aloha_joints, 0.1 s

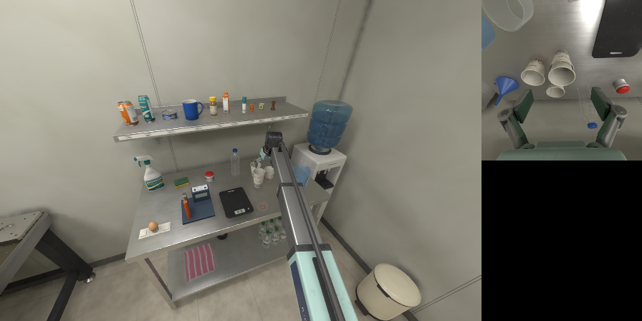R joints -28 102 184 184 6 -83 -17, 821 435 216, 24 24 -94, -71 70 0, 96. Torso joints 672. Base. Camera 35 209 781, 75 36 -55, 44 -90 0
[-0.487, 1.775, 0.184, 0.184, 0.102, -1.441, -0.299, 1.00, 0.672, 0.000, 0.000, 0.000]

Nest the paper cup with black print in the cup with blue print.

[-0.485, 1.782, 0.183, 0.183, 0.103, -1.450, -0.301, 1.00, 0.672, 0.000, 0.000, 0.000]
